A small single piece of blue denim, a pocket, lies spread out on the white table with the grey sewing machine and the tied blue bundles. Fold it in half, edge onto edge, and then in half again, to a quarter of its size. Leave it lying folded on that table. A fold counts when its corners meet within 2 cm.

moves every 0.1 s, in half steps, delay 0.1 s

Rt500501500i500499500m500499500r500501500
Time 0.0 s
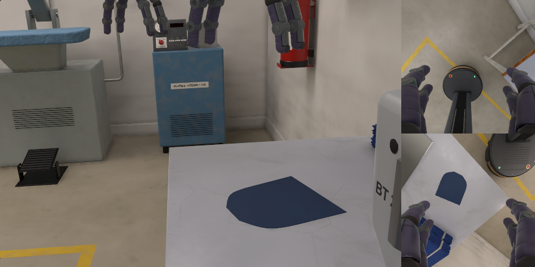C519 R515515418500600500426500568151t522413676i522587676m478587676r478413676e438442345 L456517527500600500574500433151t522588676i522412676m478412676r478588676e360468569

R504526498500508500500t500509500i500491500m500491500r500509500
R511568493500518500500t500512500i500488500m500488500r500512500
R515592491500526500500t500510500i500489500m500489500r500511500
R515596491500528500500t500507500i500489500m500489500r500510500
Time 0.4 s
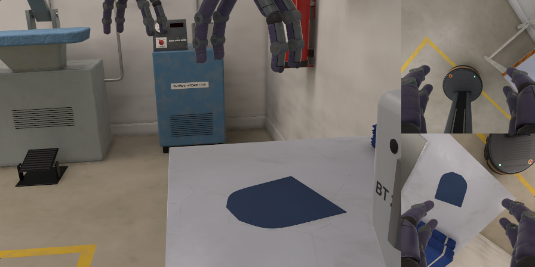C519 R517528417499600500435500576131t522424676i522575676m478575676r478425676e440442346 L456517527500600500574500433151t522588676i522412676m478412676r478588676e360468569

R513586491500528498500t500505500i500489500m500489500r500511500
R511578491500528498500t500505500i500489500m500489500r500511500
R509572493502522500500t500506500i500489500m500489500r500511500
R509566493502516500500t500508500i500489500m500489500r500511500
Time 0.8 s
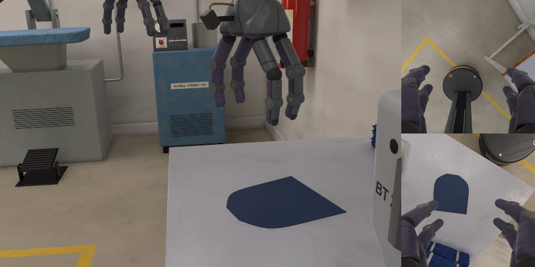C519 R519544416499600500450500587113t522431676i522563676m478563676r478437676e445443348 L456517527500600500574500433151t522588676i522412676m478412676r478588676e360468569

R509560493502514500500t500508500i500489500m500489500r500511500
R508558495504512502500t500509500i500489500m500489500r500511500
R506552495504512502500t500509500i500489500m500489500r500511500
R506546495504512500500t500509500i500488500m500488500r500512500e514520497
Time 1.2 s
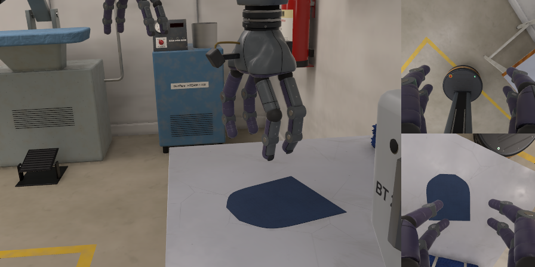C519 R521557414498600503459497591089t522442676i522550676m478550676r478450676e450446349 L456517527500600500574500433151t522588676i522412676m478412676r478588676e360468569

R504530496504508500500t500509500i500489500m500489500r500511500
R502512500t500510500i500495500m500495500r500505500
Rt500512500i500496500m500496500r500504500
Rt500501499i500497499m500497499r500503499
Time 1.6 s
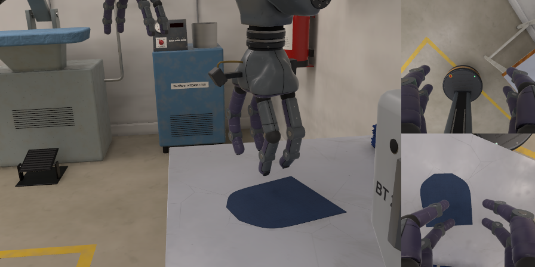C519 R522563414498600505464495593065t522454676i522539676m478539676r478461676e452449348 L456517526500600500574500433151t522588676i522412676m478412676r478588676e360468569

Rt500508498i500484496m500484496r500516496
Rt500505500i500499500m500499500r500501500
R498504500t500511499i500489498m500489498r500511498
R498520500t500501501i500507502m500507502r500493502
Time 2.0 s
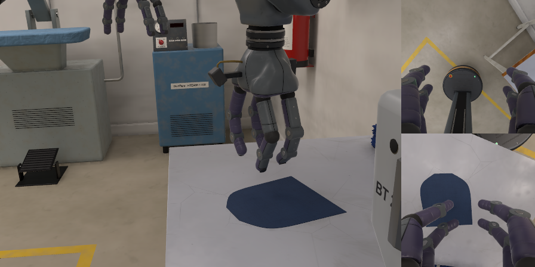C519 R522563414498600505464495593049t522463675i522531675m478531675r478469675e452449348 L456517527500600500574500433151t522588676i522412676m478412676r478588676e360468569

R500536498
R502540498r500492501
R500536500
R498528500
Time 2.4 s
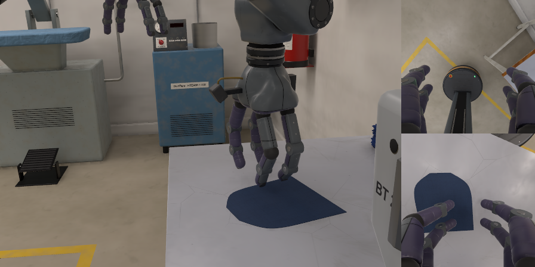C519 R522570414498600505464495593053t522463676i522536676m478536676r478464676e455451349 L456517527500600500574500433151t522588676i522412676m478412676r478588676e360468569

R498522500
R500518500
R500516500
hold
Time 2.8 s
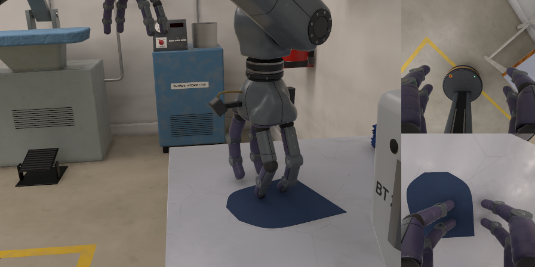C519 R522575414498600505464495593054t522463676i522536676m478536676r478463676e457453349 L456517527500600500574500433151t522588676i522412676m478412676r478588676e360468569

hold
R500508500
R500512500
Rt500499500
hold
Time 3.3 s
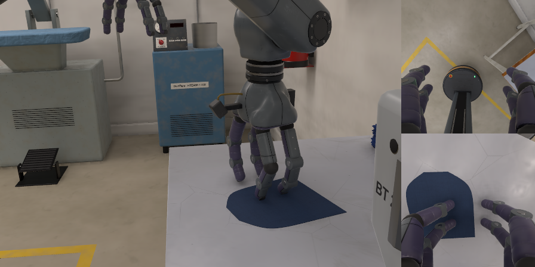C519 R522576413498600504464496593053t522464676i522536676m478536676r478464675e458453350 L456517527500600500574500433151t522588676i522412676m478412676r478588676e360468569

Rt500498501
Rr500499501
R498510504r500498501
R500508524502504500500
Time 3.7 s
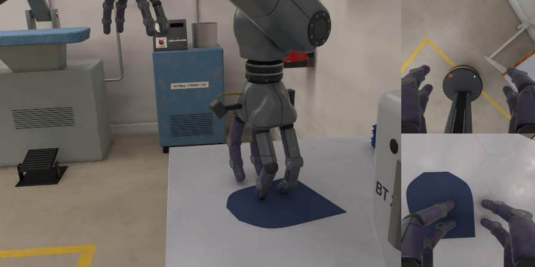C519 R522576414498600503464496593054t522463676i522536676m478536676r478463676e458453350 L456517527500600500574500433151t522588676i522412676m478412676r478588676e360468569

R501506548502510500500t500498501
R500506562504512502500
R500506564504510502500t499500500
R500506562504510500500t499501500
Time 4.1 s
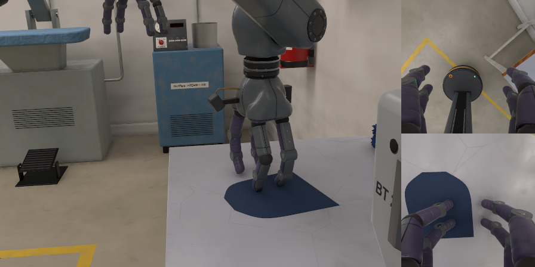C519 R522576423499600503470496595056t522461676i522536676m478536676r478462676e462456351 L456517527500600500574500433151t522588676i522412676m478412676r478588676e360468569

R500506560504510500500r500501501
R500506560502510500500t500502500r500501500e531546507
R502506562502512500500r500502500
R502506564504512502500t500502500
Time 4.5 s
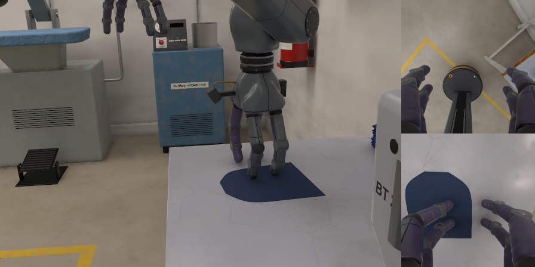C519 R523576438499600503479497598055t522462676i522536676m478536676r478462676e470467354 L456517527500600500574500433151t522588676i522412676m478412676r478588676e360468569

R502506562504510502500r500502500
R500506560502510500500r500502500
R500506560502510500500
R500506562502510500500t501501500r500502500
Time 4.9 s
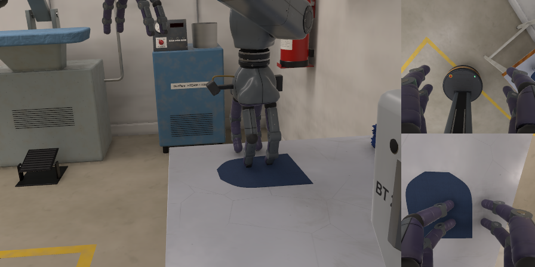C519 R523576449499600504486496599054t522463676i522536676m478536676r478463676e475476357 L456517527500600500574500433151t522588676i522412676m478412676r478588676e360468569

R502506560502512500500
R502506560502512500500
R501506558502510500500t500501500
R500506538
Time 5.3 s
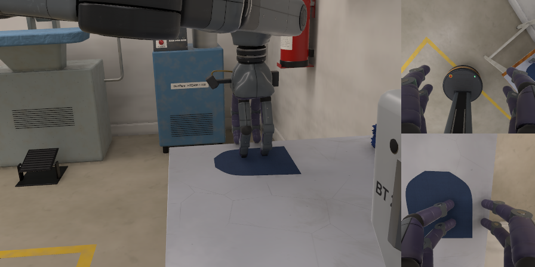C519 R523576463499600504495496600054t523463676i522536676m478536676r478463676e481500364 L456517526500600500574500433151t522588676i522412676m478412676r478588676e360468569

hold
Rr500501500
hold
R500506504500500500500
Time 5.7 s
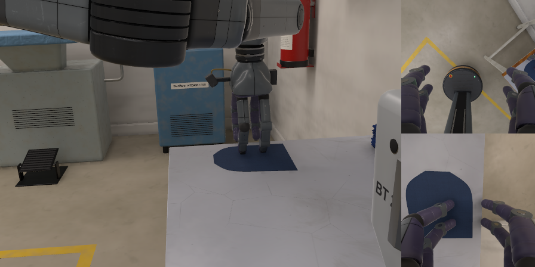C519 R523576465500600504496496600054t522463676i522536676m478536676r478463676e482502365 L456517526500600500574500433151t522588676i522412676m478412676r478588676e360468569

R500510516490502499500
R499514530480502498500
R499516536472500499500t499500500
R499520532466500499500r500501500e527554592
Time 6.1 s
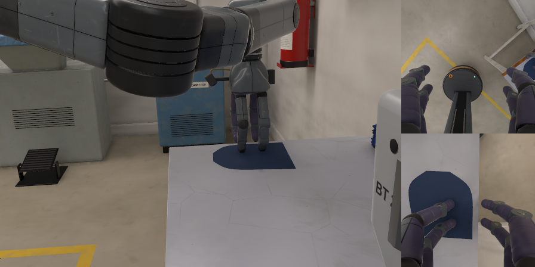C519 R523577469500599490496510599054t522463676i522536676m478536676r478462676e485515377 L456517526500600500574500433151t522588676i522412676m478412676r478588676e360468569

R496520526464500497500t500502499i500497499m500497499
R498518520464498497500t500505499i500492498m500492498r500509499
R498516516466498499500t500508499i500489498m500489498r500513498e516514579
R497512514472500499500t500508498i500489497m500489497r500515497e520482562
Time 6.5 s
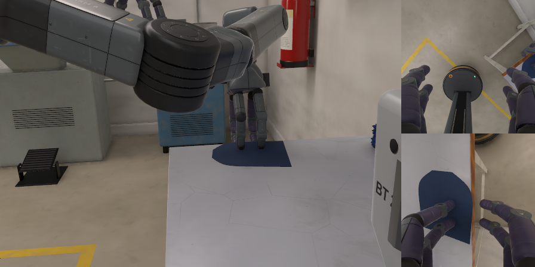C519 R523580472501593463496537593044t522467675i522530675m478530675r478464675e490521396 L456517527500600500574500433151t522588676i522412676m478412676r478588676e360468569

R497510512476500498500t500508498i500491498m500491498r500514497e523458552
R499512510478500498500t500508499i500493499m500493499r500512498e523448550
R501512510478500498500i500495500m500495500e521444556
R501512510476500500500t500505500r500509499e516450561
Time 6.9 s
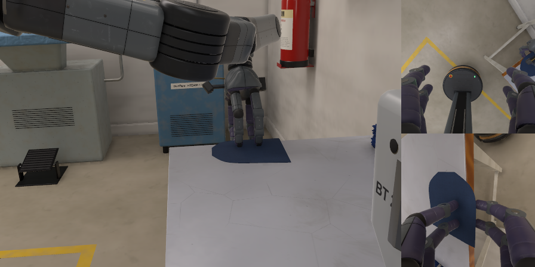C519 R523581474502585448497552585028t522473674i522520673m478520673r478472674e494514405 L456517527500600500574500433151t522588676i522412676m478412676r478588676e360468569

R499512510476500500500t500503500i500501501m500501501r500505500e510456565
R499512512474500500500t500504500i500501501m500501501r500505500e505452576
R501510510474500498500i500500501m500500501r500506500e499456578
R503504508484500498500t500506499i500497500m500497500r500508499e497470549
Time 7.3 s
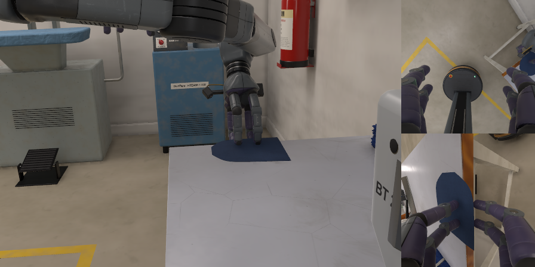C519 R523582475502571430497570571027t522474675i522520674m478520674r478474675e496501425 L456517527500600500574500433151t522588676i522412676m478412676r478588676e360468569

Rt500507499i500495499m500495499r500509498e500486518
R500500500t500507498i500494498m500494498r500510497
R500498500t500508498i500494498m500494498r500511497
R500498502
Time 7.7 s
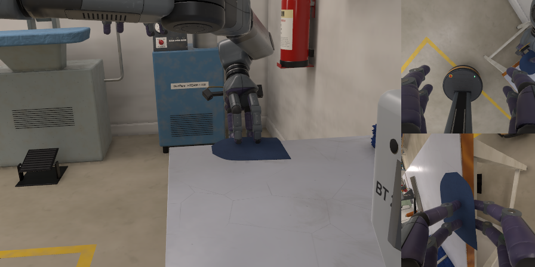C519 R523581476503569428498572569017t522479674i522515673m478515673r478479674e496499427 L456517526500600500574500433151t522588676i522412676m478412676r478588676e360468569

R500498504t500505499i500497499m500497499
R500496502t500505500i500497500m500497500r500507499
R500496502t500504500e500490502
R500496500t500504499i500497500m500497500r500505499e500488502
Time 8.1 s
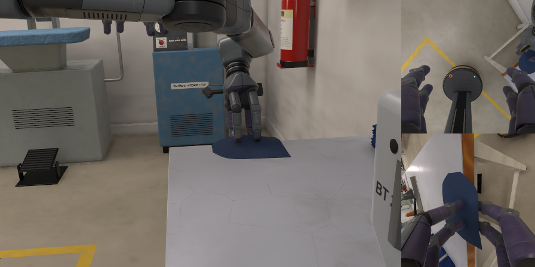C519 R523580476503569428498572569007t522485674i522510672m478511672r478486673e496499427 L456517527500600500574500433151t522588676i522412676m478412676r478588676e360468569

R498494502t500504499i500496499m500496499r500505499
R498494500r500504499
R500494500t500502500i500497500m500497500
R500496500t500502500i500497500m500496500r500504500
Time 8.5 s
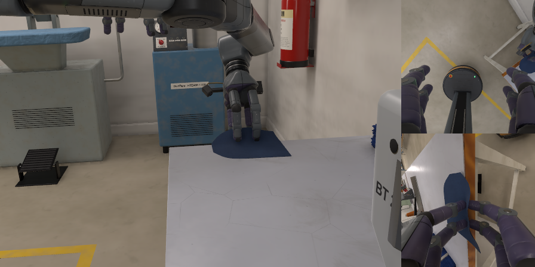C519 R523579476503570428498572570000t522488673i522508672m478509672r478490672e496497427 L456517527500600500574500433151t522588676i522412676m478412676r478588676e360468569

Rt500503499m500496499r500504499
Rt500504499i500496499m500495499r500505499
Rr500506498
hold
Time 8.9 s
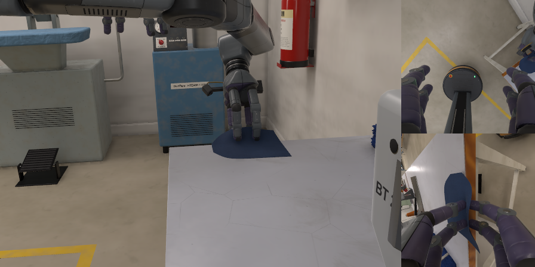C519 R523579477503570428498572570000t522489674i522508673m478508673r478489673e496497427 L456517527500600500574500433151t522588676i522412676m478412676r478588676e360467569

Rt500505499i500495498m500495498
hold
Ri500494498m500494498r500507498
R500498500
R502492498512500501500t500505498i500493498e506480477
R501486492528500501500m500493498r500508497e508464441
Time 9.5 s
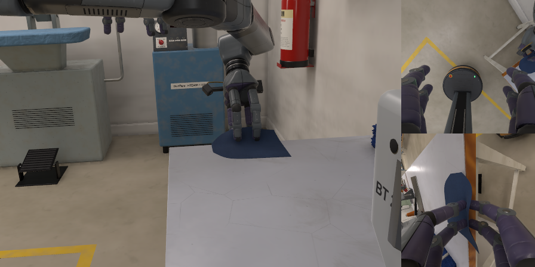C519 R523578477503572431497569572000t522489674i522508673m478508673r478490674e496495426 L456517527500600500574500433151t522588676i522412676m478412676r478588676e360468569

R501480486536500503500e508470411
R499480486538500502500t500506498i500493497e503478405
R498486484538500502500m500493497
R503482488538500502500
